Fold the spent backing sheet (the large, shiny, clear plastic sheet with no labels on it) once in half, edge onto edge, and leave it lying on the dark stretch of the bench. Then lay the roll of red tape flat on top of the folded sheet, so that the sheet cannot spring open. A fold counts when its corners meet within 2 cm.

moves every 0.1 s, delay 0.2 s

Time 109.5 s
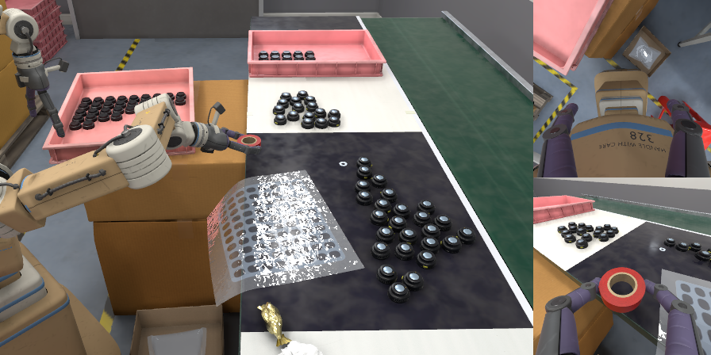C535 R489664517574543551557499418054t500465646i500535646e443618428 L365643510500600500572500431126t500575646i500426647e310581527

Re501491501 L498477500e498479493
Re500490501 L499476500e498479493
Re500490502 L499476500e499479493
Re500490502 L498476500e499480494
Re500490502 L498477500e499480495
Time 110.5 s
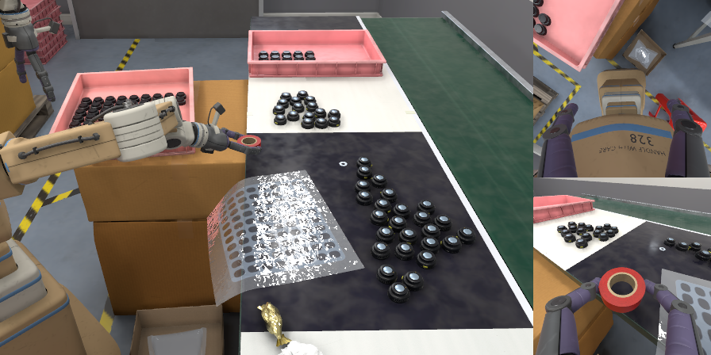C535 R489664517574544551557499418054t500465646i500535646e443605430 L365619510500600500572500431126t500575646i500426647e306556520

Re499489504 L498480500e500480499
R498498500e499490505 L499482500e501481500
Re498490505 L498484500e501481501
Re498491505 L498485500e501483501
Re499494504 L498487500e501487499
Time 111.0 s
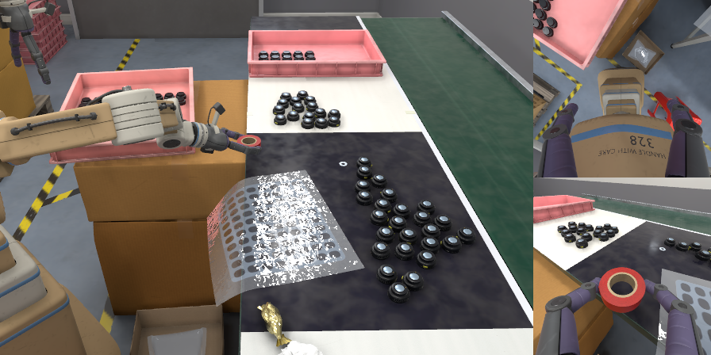C535 R489664517574544551557499418054t500465646i500535646e442601432 L365610510500600499572500431126t500575646i500426647e305547520

Re499495503 L499488500e501489498
R499497499 L498490500e500491497
Re499496502 L498492500e500493498
L498494501e501496498
Le501497499
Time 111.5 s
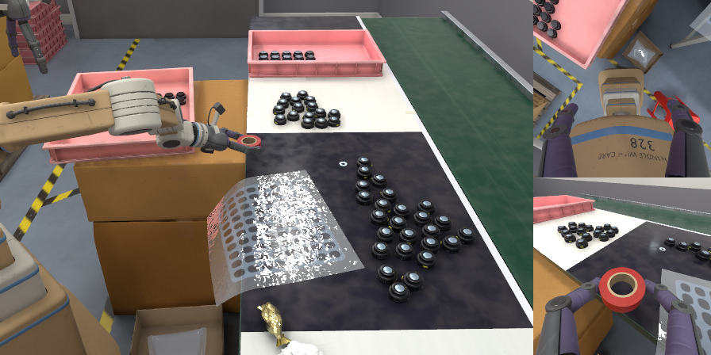C535 R489664517574544551557499418054t500465646i500535646e441597434 L365604510500600499572500431126t500575646i500426647e304539520

R498497500 L498498500
R498497500
hold
hold
R483500485500506501500e502512491
R468501471500512501500
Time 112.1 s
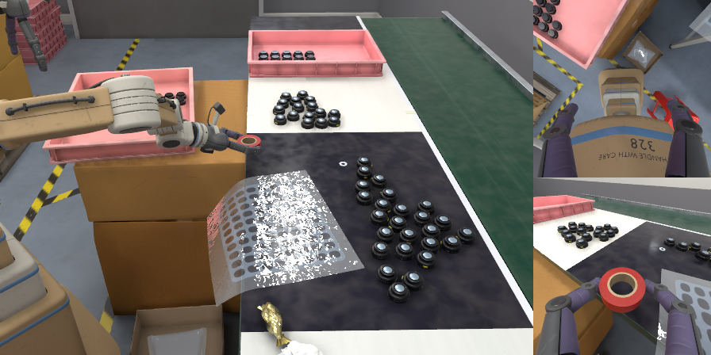C535 R489664517574544551557499418054t500465646i500535646e441596434 L365603510500600499572500431126t500575646i500426647e303538520

R471499473500511500500
R481499483500507500500
R485500487500506500500
R486499488500506500500e498526504
R485499490500505500500e495540502
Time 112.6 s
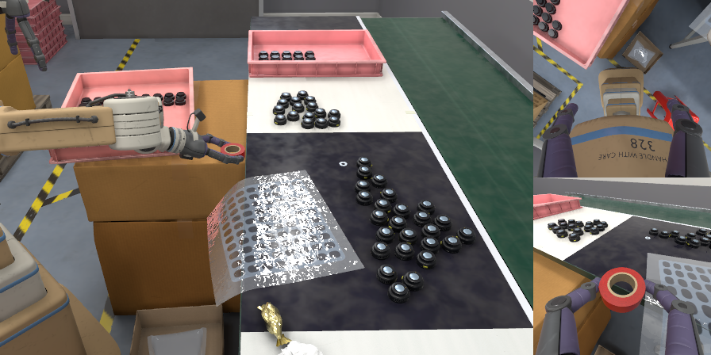C535 R478665506580545540545501410054t500465646i500535646e442605431 L365603510500600499572499431126t500575646i500426647e303538520

R484499491500504500500e489556499
R484500494e482570492
R489501488500504499500e475569484
R493502484499506498500e475555485
R491501485500505499500e478538489
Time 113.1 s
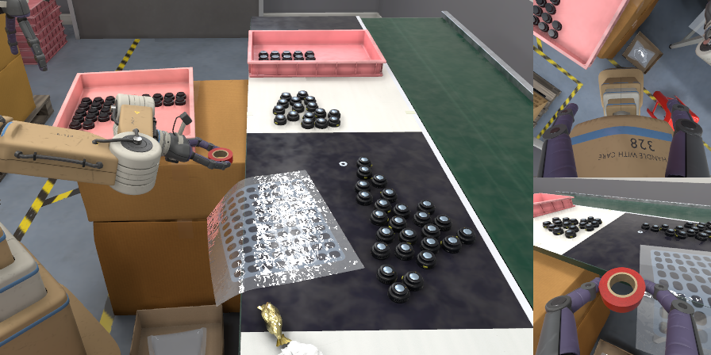C535 R471666502582546535539501408054t500465646i500535646e435634427 L365603510500600499572499431126t500575646i500426647e303538520

R489501487500504499500
R489500488500503499500
R489501489500503499500
R485506482500504499500e491512483
R476513470500506500500e488513472
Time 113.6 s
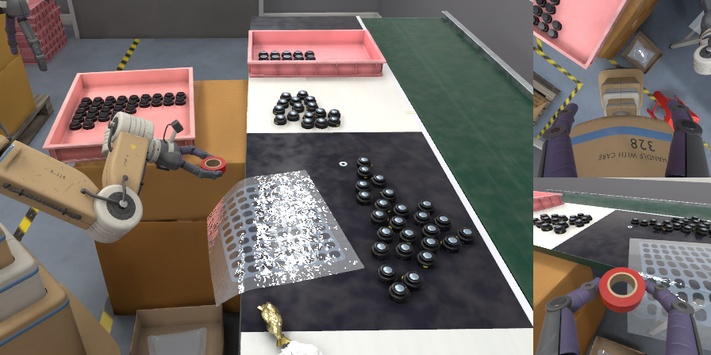C535 R467667494584545529532501405054t500465646i500535646e425650422 L365603510500600499572499431126t500575646i500426647e303538520

R471517462500506500500e484514469
R471518461500506500500e484512472
R477522461500507500500 L499499500
R484527462500507500500
R491531463499507500500e504491480
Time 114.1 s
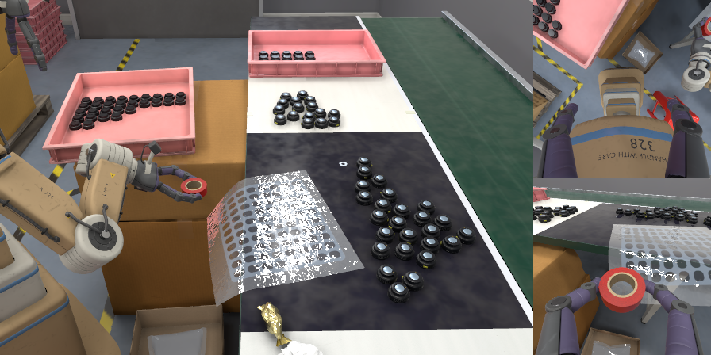C535 R454676477587546521523501403054t500465646i500535646e417657407 L365603510500600499572499431126t500575646i500426647e304538520

R496535462499506500500e510485484
R501534464500506500500e514482489
R506530466500506500500e516481494
R515522471e519478498
R524512476e522473503
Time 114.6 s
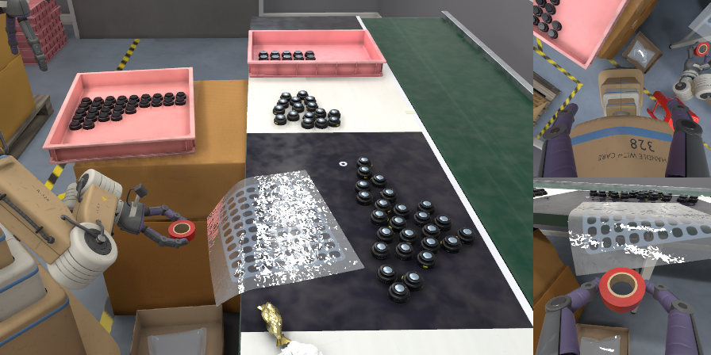C535 R451692459588545512513501401054t500465646i500535646e421651399 L365603510500600499572500431126t500575646i500426647e304538520

R529506481e523470508 L498499500
R530503482e523471515
R521491485499502501500
R503473491499503501500
R489462495500503501500
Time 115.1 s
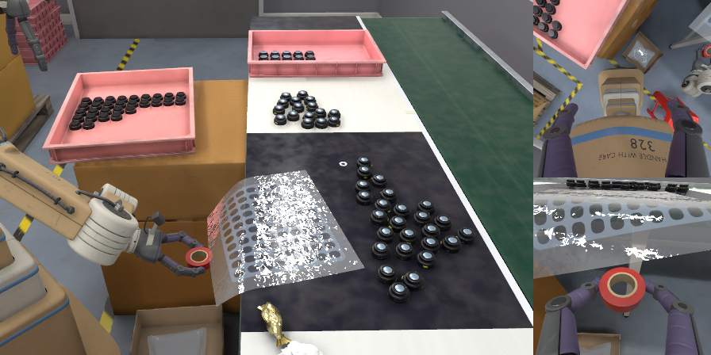C535 R464700446589545510511501401054t500465646i500535646e432637402 L365603510500600499572500431126t500575646i500426647e304538520

R487456497500502500500
R491455500
R498453503500500499500
R507453505
R517456506
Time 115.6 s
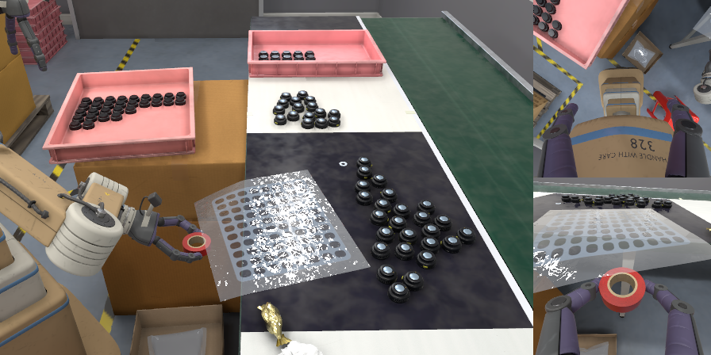C535 R462680443589546505506500400054t500465646i500535646e429627383 L365603510500600499572500431126t500575646i500426647e304538520

R526464509
R535474512501499498500
R534485512
R528490512e498513504
R522493509500499498500e492526503
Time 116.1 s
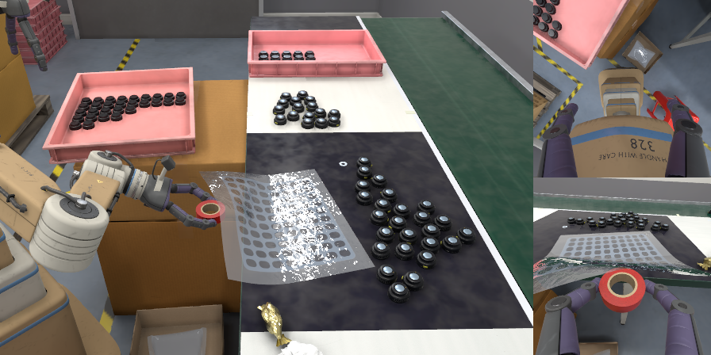C535 R473663447589546505505500400054t500465646i500535646e429620379 L365603510500600499572500431126t500575646i500426647e304538520

R520495506e490530504
R524496505
R533495510
R541496515e512502524
R543498518e519489528
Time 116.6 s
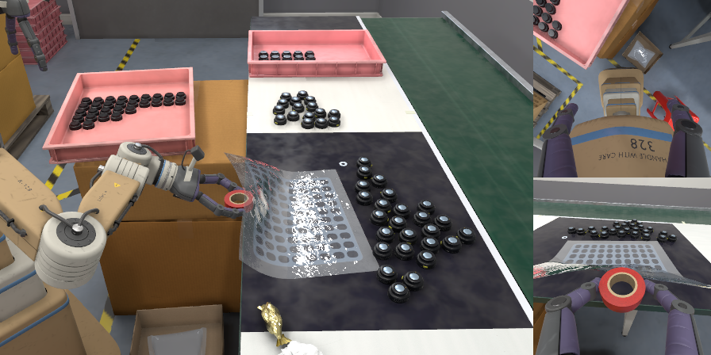C535 R489661452590544506506500400054t500465646i500535646e426633384 L365603510500600499572500431126t500575646i500426647e303538520

R543501518e521481527
R540505516501500500500e518482526
R534506513e514486523
R517502506
hold
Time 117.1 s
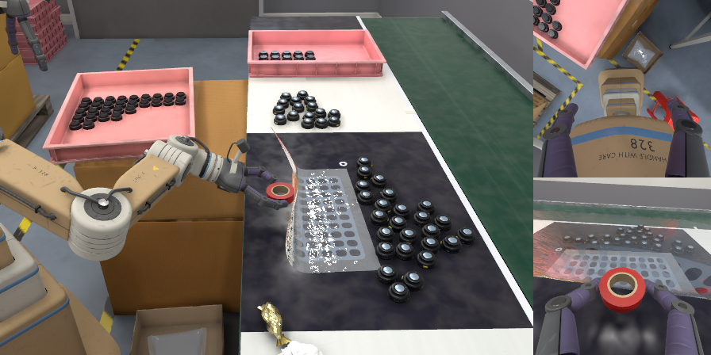C535 R512663461590544505505500400054t500465646i500535646e435626397 L365603510500600499572500431126t500575646i500426647e303538520

hold
hold
hold
hold
R499498500
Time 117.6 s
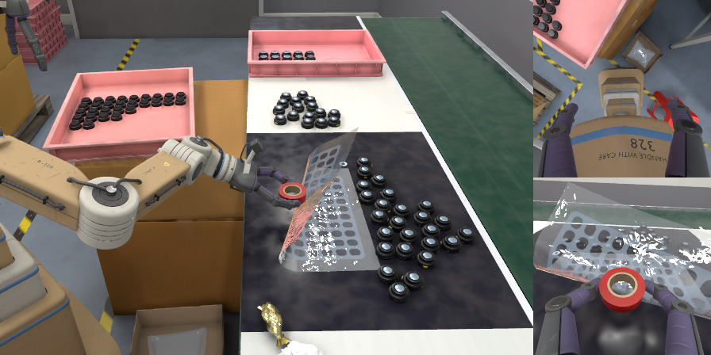C535 R515663462590544506506501400054t500465646i500535646e436626398 L365603510500600499572500431126t500575646i500426647e303538520

hold
hold
hold
hold
hold
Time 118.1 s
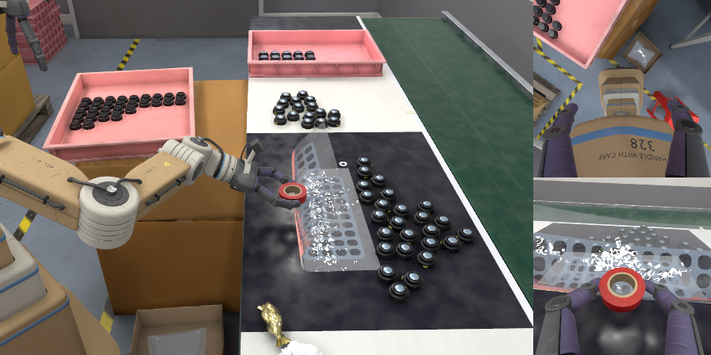C535 R515663462590544506506501400054t500465646i500535646e436626398 L365603510500600499572500431126t500575646i500426647e303538520

hold
hold
hold
R513502502499500502500e504498512
R528505504499501504500e508494523
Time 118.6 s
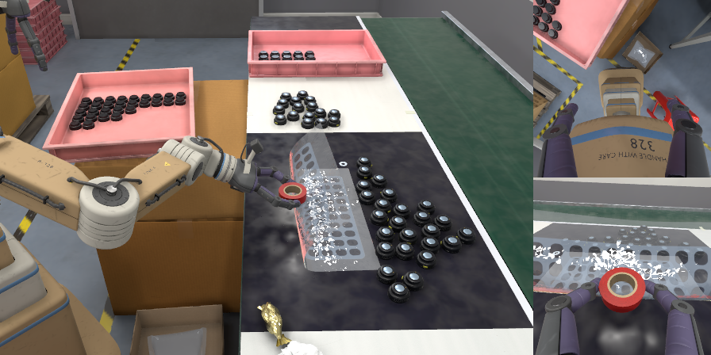C535 R515663462590544506506501400054t500465646i500535646e436626398 L365603510500600499572500431126t500575646i500426647e303538520

R532507505500501505500e509492527
R527508504500500505500e508492526
R524509503500500505500e506493526
R522508503500500505500e505494529
R518508502500500504500e504494528
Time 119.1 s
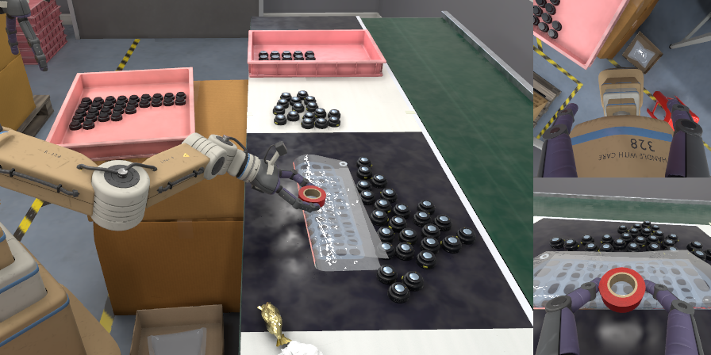C535 R528667464587550504505500400054t500465646i500535646e439623407 L365603510500600499572500431126t500575646i500426647e303538520

R513507501500500504500e502496524
R507503500e501498516
hold
hold
hold
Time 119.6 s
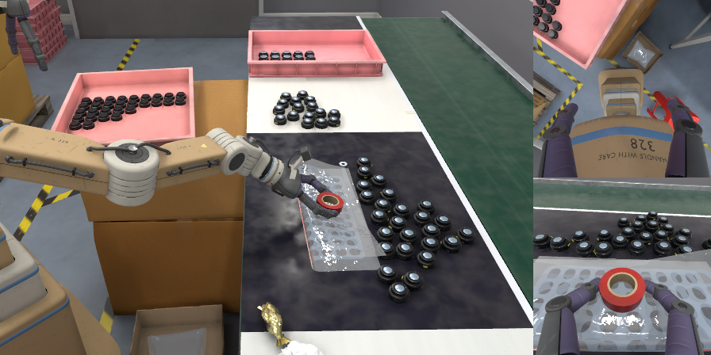C535 R537672465583556504505501400054t500465646i500535646e441620419 L365603510500600499572500431126t500575646i500426647e303538520

hold
hold
R498498500
hold
hold
hold
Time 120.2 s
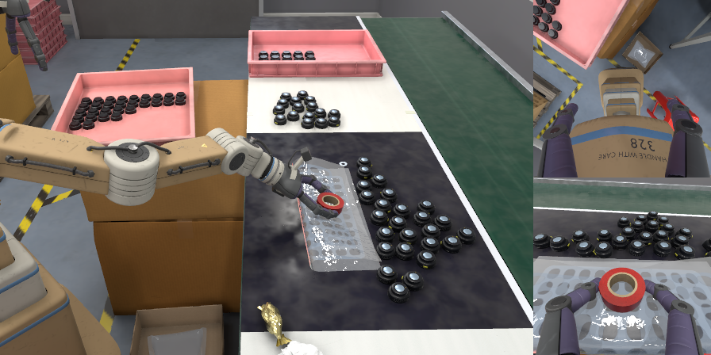C535 R537672465583556504505501400054t500465646i500535646e441620419 L365603510500600499572500431126t500575646i500426647e303538520

hold
hold
hold
hold
hold
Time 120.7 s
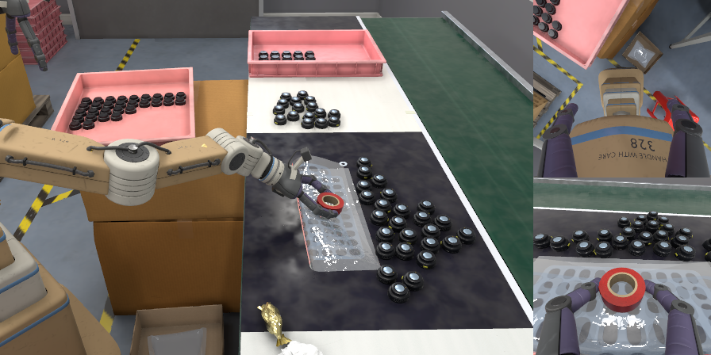C535 R537672465583556504505501400054t500465646i500535646e441620419 L365603510500600499572500431126t500575646i500426647e303538520

hold
R500501499500500497500
R501505497500500495500
R501506497500500494500
R501505498500500493500e499504504
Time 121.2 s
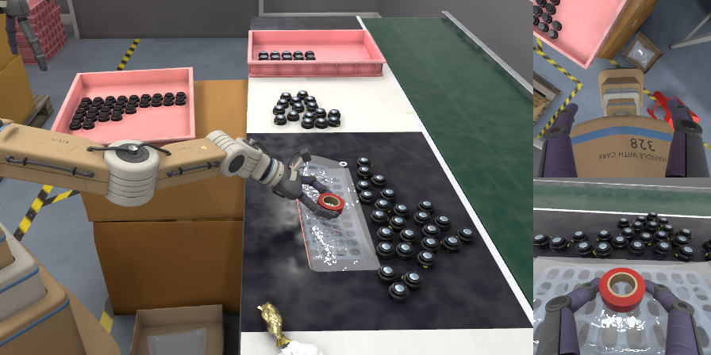C535 R538674464584553504505500400054t500465646i500535646e441621418 L365603510500600499572500431126t500575646i500426647e303538520

R499505499500500493500e499503504
R498503500501500494500e499504503
R498502500500500496500
hold
R498499499
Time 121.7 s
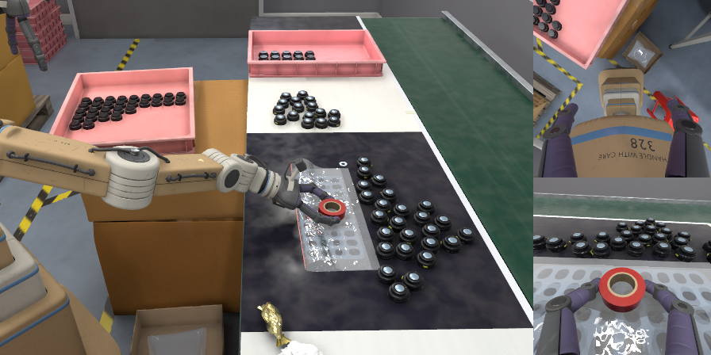C535 R538677464590544504505500400054t500465646i500535646e440623419 L365603510500600499572500431126t500575646i500426647e303538520

hold
hold
R499499499500500500500
hold
Ri500479495
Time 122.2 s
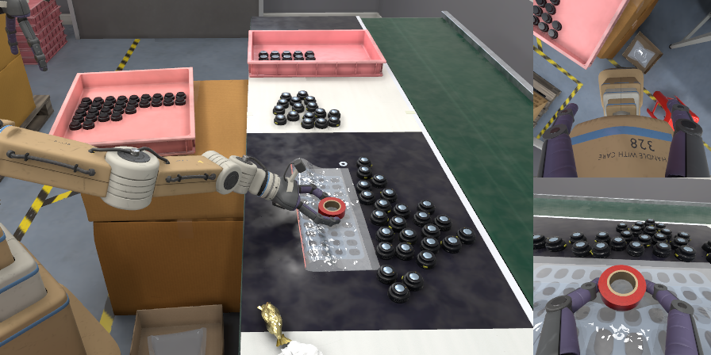C535 R538677464590544504505500400053t500465646i500535646e440623419 L365603510500600499572500431126t500575646i500426647e303538520

Rt500514497
Ri500480496
R499496500500500501500i500478495
R501494499500500503500
R504494499500500503500t500516497i500477495
R506495500e501496514
R508497500e500497518
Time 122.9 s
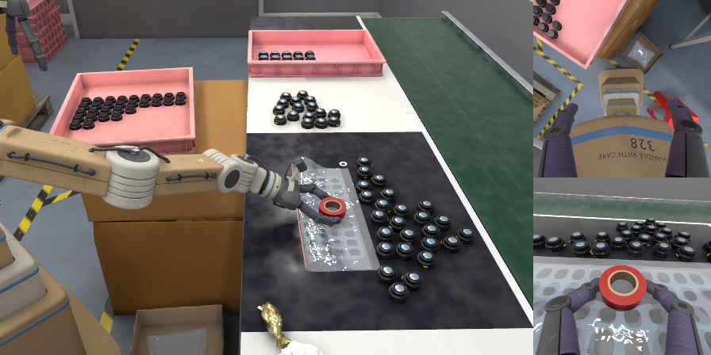C535 R539676464589546504505500400054t500465646i500535646e440622419 L365603510500600499572500431126t500575646i500426647e303538520

R508497501e499499520
R505497500
hold
hold
hold
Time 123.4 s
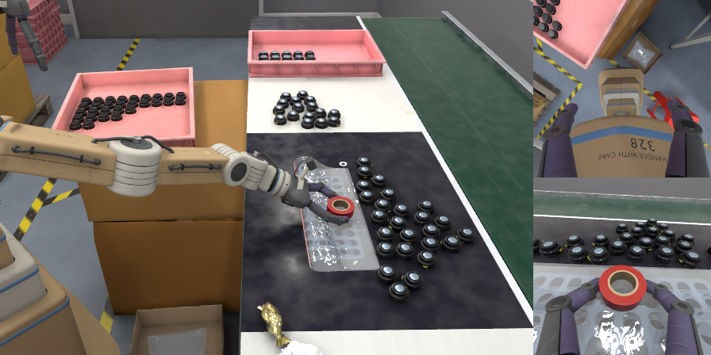C535 R544676464588547504505500400054t500465646i500535646e440621425 L365603510500600499572500431126t500575646i500426647e303538520

hold
hold
R497497500
hold
hold
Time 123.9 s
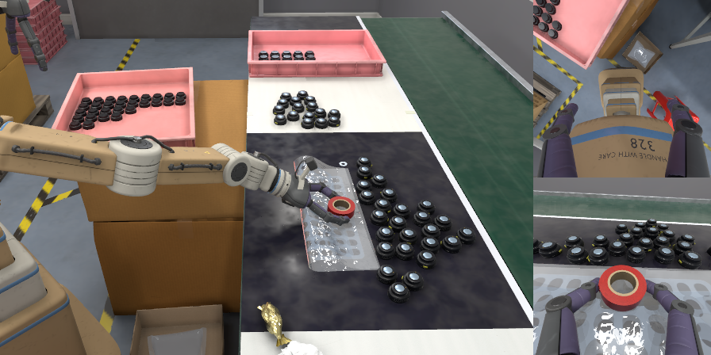C535 R543676464588547504505500400054t500465646i500535646e440621425 L365603510500600499572500431126t500575646i500426647e303538520

hold
hold
hold
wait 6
R499494500500500503500
R500491500500500506500
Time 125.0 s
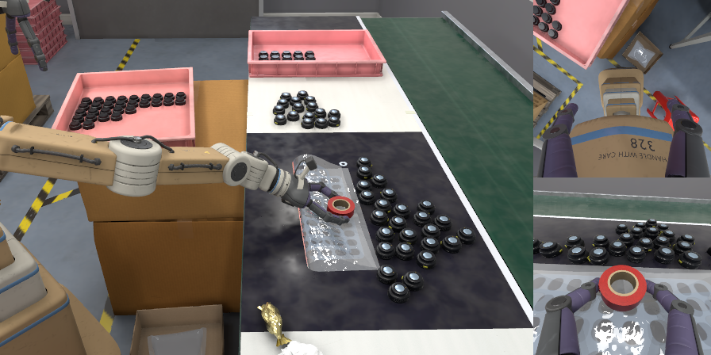C535 R543676464588547504505500400054t500465646i500535646e440621425 L365603510500600499572500431126t500575646i500426647e303538520

R501491499500499506500
R502493499500498503500
R503495499500496500500e500497509
R504497499500495498500
hold
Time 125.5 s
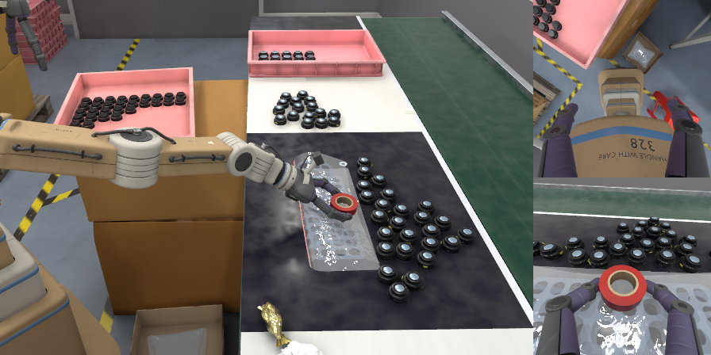C535 R545674464585553507508501400054t500465646i500535646e441618428 L365603510500600499572500431126t500575646i500426647e303538520

hold
hold
hold
hold
hold
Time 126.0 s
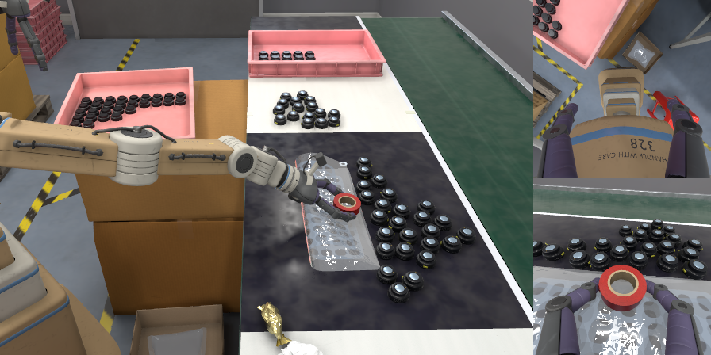C535 R546674464585552509511501401054t500465646i500535646e441618428 L365603510500600499572500431126t500575646i500426647e303538520

hold
hold
R497499500499497504500
R497500499499496507500
R497501499499497505500
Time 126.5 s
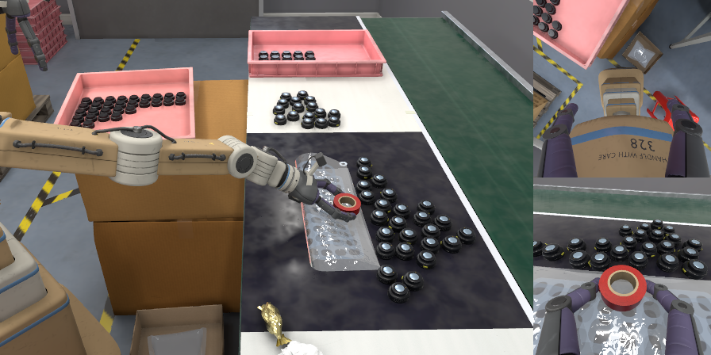C535 R546674464585552510511500401054t500465646i500535646e441618428 L365603510500600499572500431126t500575646i500426647e303538520

R496502499
R496501499500500496500e500501495
R495501499501500492500
R495502498502500490500
R496501499502500490500
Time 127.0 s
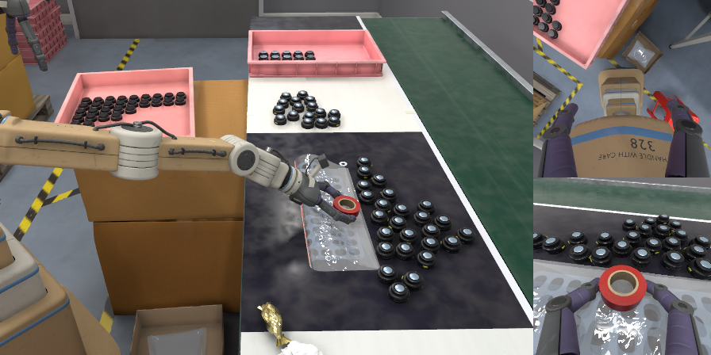C535 R546676464583554512515500401054t500465646i500535646e440617431 L365603510500600499572500431126t500575646i500426647e303538520

R497499500502500493500
R497498500
R497498499500500499500
hold
hold
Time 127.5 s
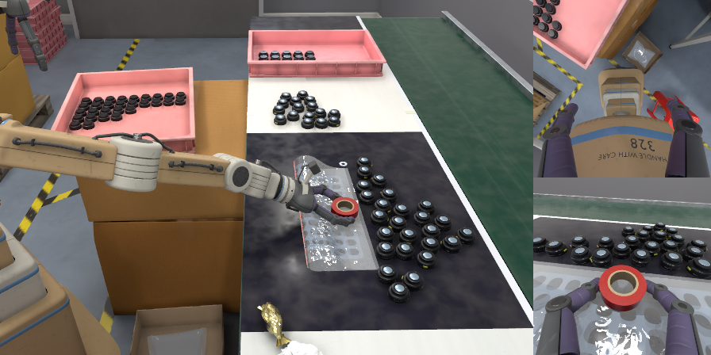C535 R546677464589544513514501401054t500465646i500535646e441620425 L365603510500600499572500431126t500575646i500426647e303538520

hold
Rt500515497i500478495
Rt500508499i500486498
Rt500496500i500501500
Rt500487500i500512500
Rt500486500i500514500
Rt500488500i500515500
Rt500495499i500511499
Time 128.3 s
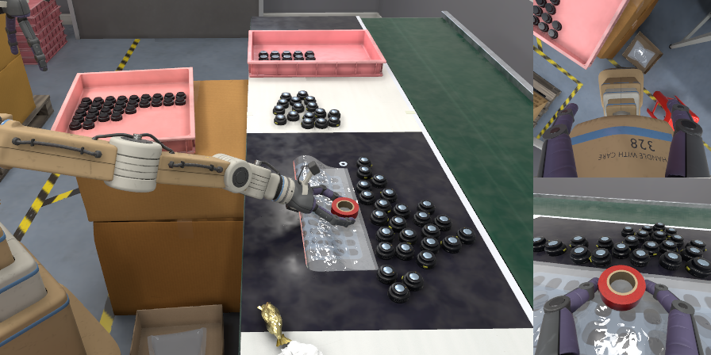C535 R546677464589544513514500401062t500460646i500538647e441620425 L365603510500600499572500431126t500575646i500426647e303538520

Rt500499500
Rt500501500
Ri500501500
Rt500505500i500495501
R498497500t500509500i500487501
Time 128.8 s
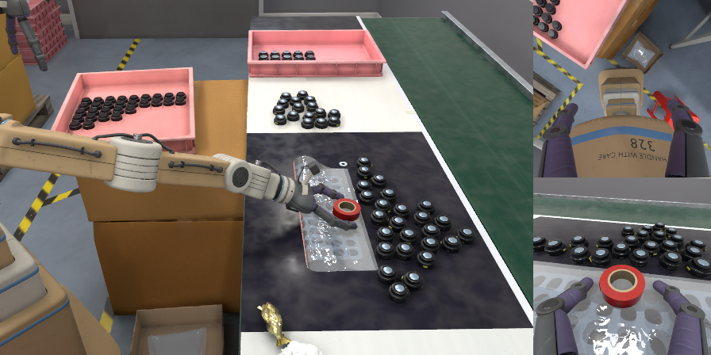C535 R546677464589544513514500401088t500449646i500554646e441620425 L365603510500600499572500431126t500575646i500426647e303538520

Rt500514500i500479500
Rt500516499i500475498
Rt500511499i500485498
Rt500512498i500488498
Rt500507499i500496499
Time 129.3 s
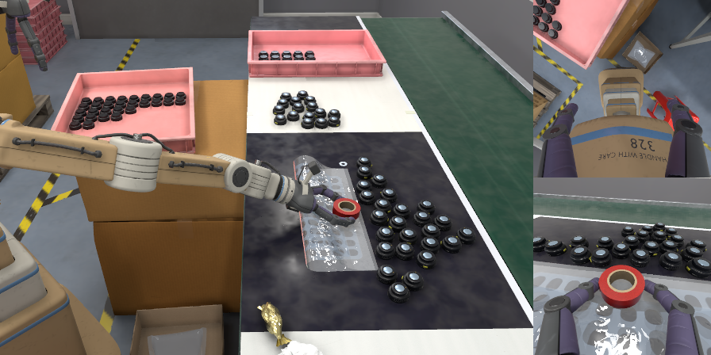C535 R546677464589544513514500401056t500463646i500535646e441620425 L365603510500600499572500431126t500575646i500426647e303538520

R495490499t500502500i500500501
R491481498t500490501i500509501
R486474497t500482500i500517500
R482472497t500481500i500517500
R476470497i500512499
R471467496
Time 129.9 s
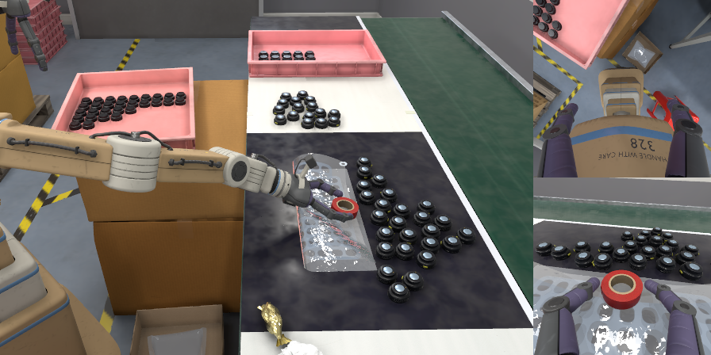C535 R542670463589544513514500401080t500451646i500548647e442613415 L365603510500600499572500431126t500575646i500426647e303538520

R467465495
R465465494
R464465494
R465466495
R476475496
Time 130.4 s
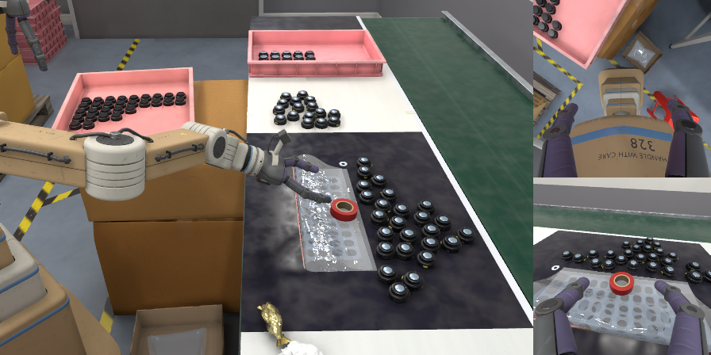C535 R526653461589544513515500401096t500443646i500556646e440604398 L365603510500600499572500431126t500575646i500426647e303538520

hold
hold
R499498500500500500500
hold
hold
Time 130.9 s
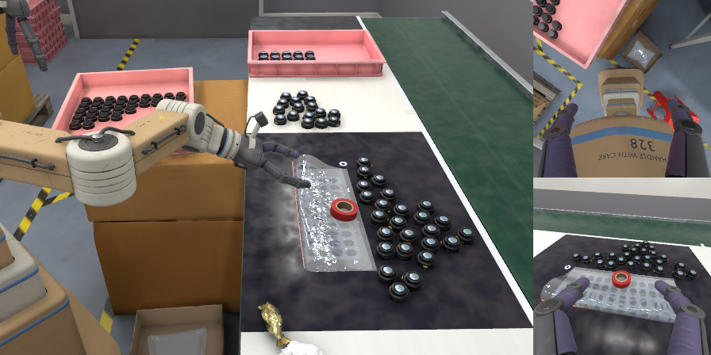C535 R518645459589544513515500401096t500443646i500556646e439602395 L365603510500600499572500431126t500575646i500426647e303538520

hold
hold
R499499501
hold
R499499501
hold
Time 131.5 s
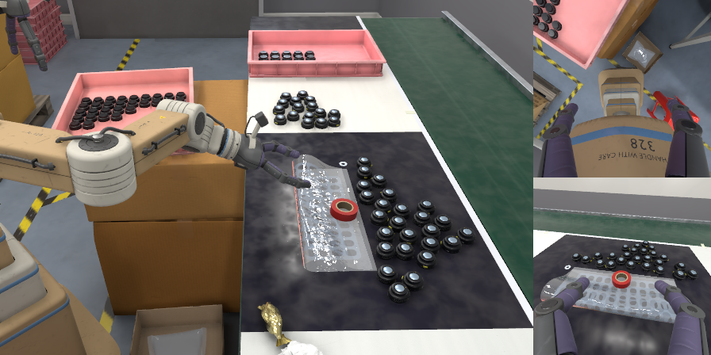C535 R518645460589544513515500401096t500443646i500556646e439602395 L365603510500600499572500431126t500575646i500426647e303538520

hold
hold
hold
hold
hold
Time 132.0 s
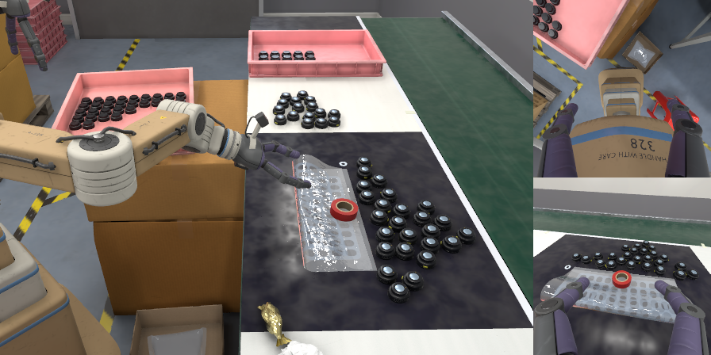C535 R518646460589544513515500401096t500443646i500556646e439602395 L365603510500600499572500431126t500575646i500426647e303538520

hold
hold
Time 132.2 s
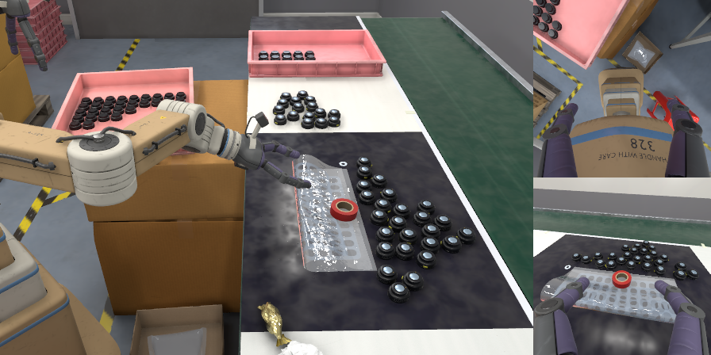C535 R518646460589544513515500401096t500443646i500556646e439602395 L365603510500600499572500431126t500575646i500426647e303538520

hold
hold
hold
hold
hold
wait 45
done
